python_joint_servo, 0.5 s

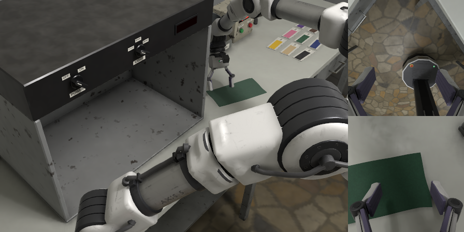R joints 86 60 49 13 -69 8, 333 -663 891, -11 50 -86, 97 22 0, 80. L joints 120 0 68 0 -52 0, 679 247 1121, 0 0 -100, 0 -100 0, 96. Torso joints 838. Camera 595 554 1800, -4 -75 -66, -100 5 1
right.servo_j([1.497, 1.044, 0.860, 0.229, -1.200, 0.143])
right.gripper.move(0.080)
left.servo_j([2.090, 0.003, 1.187, 0.000, -0.901, -0.002])
left.gripper.move(0.096)
torso.move(0.838)

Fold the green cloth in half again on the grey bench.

right.servo_j([1.596, 1.020, 0.936, -0.083, -1.198, 0.025])
right.gripper.move(0.073)
left.servo_j([2.090, 0.003, 1.188, 0.000, -0.900, -0.002])
